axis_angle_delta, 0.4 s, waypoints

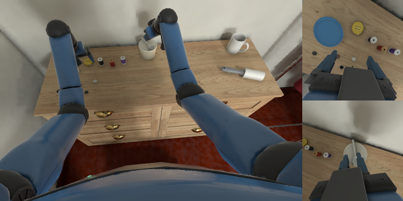R 786 -57 156, 56 29 -78, 49 -87 3, 27. L 674 293 114, 22 3 -97, 25 -97 3, 94. Camera 96 -6 700, 49 -4 -87, -9 -100 0

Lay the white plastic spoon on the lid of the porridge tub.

right position: -4.4 -1.0 3.6; rotation: 0.29 -0.95 0.13 2.8; gripper: 8.8
left position: 0.0 0.0 0.0; rotation: 0.60 -0.80 0.07 0.1
